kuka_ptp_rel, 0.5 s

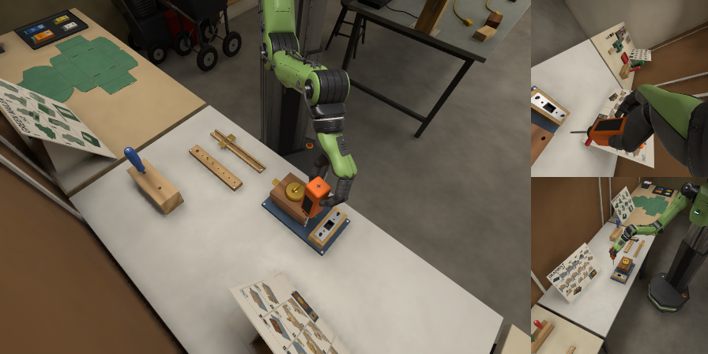R joints 34 8 80 -70 -34, 680 -262 281, 17 -45 -88, 93 37 -1, 35, tips 15 21 124, 22 71 125, 4 71 126, -13 70 122. Torso joints 938. Base. Camera 923 -481 806, -51 18 -84, 32 95 1

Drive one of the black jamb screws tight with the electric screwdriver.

PTP_REL {A1 1.18, A2 -3.65, A3 -6.44, A4 5.64, A5 -4.51}
GRIP(20.4)
